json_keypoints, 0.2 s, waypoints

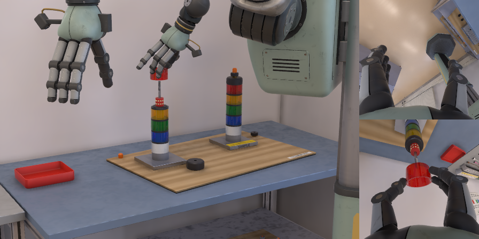R 551 -304 314, 53 2 -85, 9 99 8, 52, tips 0 -36 145, 23 29 146, 0 34 146, -23 83 143. L 338 446 406, 0 0 -100, 0 -100 0, 126, tips 0 76 145, 23 -74 147, 0 -74 147, -23 -74 147. Base. Camera -246 1357 608, 39 -89 -24, -92 -40 0
{"right": {"points": [487.8, -306.7, 416.3, 547.8, -340.0, 311.5, 553.9, -268.9, 316.9], "thumb": [0.0, -35.7, 144.7], "index": [23.0, 28.6, 146.5], "middle": [0.0, 33.5, 146.3], "ring": [-23.0, 82.9, 142.7]}, "left": {"points": [338.4, 446.1, 525.5, 338.2, 372.9, 405.6, 338.2, 519.0, 405.4], "thumb": [0.0, 75.7, 144.9], "index": [23.0, -74.1, 146.5], "middle": [0.0, -74.1, 146.5], "ring": [-23.0, -74.1, 146.5]}, "base": [0.0, 0.0, 0.000]}

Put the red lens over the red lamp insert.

{"right": {"points": [486.9, -307.7, 400.6, 547.6, -333.6, 296.4, 552.5, -277.2, 300.7], "thumb": [0.0, -30.1, 143.9], "index": [23.0, 25.3, 145.8], "middle": [0.0, 29.5, 145.8], "ring": [-23.0, 82.6, 142.8]}, "left": {"points": [338.1, 446.1, 525.6, 338.0, 372.9, 405.6, 337.9, 519.0, 405.5]}, "base": [-0.1, 0.0, 0.000]}
